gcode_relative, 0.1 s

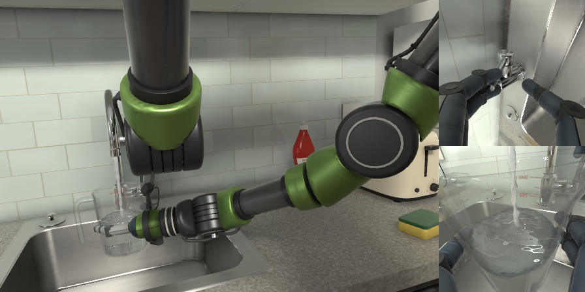R 620 269 55, 85 49 -18, 50 -86 0, 103, tips 0 -60 146, 12 61 146, -12 60 147. L 750 205 115, 67 18 -72, -73 -1 -68, 26, tips 0 22 145, 12 -21 147, -12 -21 147. Camera -119 259 344, 94 -30 -18, -32 -95 -6

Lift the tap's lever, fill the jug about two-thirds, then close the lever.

T1 G91 G1 X0.0 Y0.0 Z0.0 A0.0 B0.0 C0.0 S88.2
T2 G91 G1 X0.0 Y0.0 Z0.0 A0.0 B0.0 C0.0 S24.3
